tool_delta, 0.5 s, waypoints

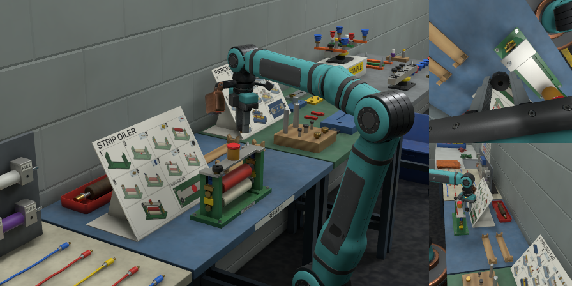R 92 693 2068, -1 100 0, 46 1 -89, 30. Base. Camera 1724, 0 34 94, 100 0 0

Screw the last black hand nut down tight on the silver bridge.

R508520516500500442470 B501501500
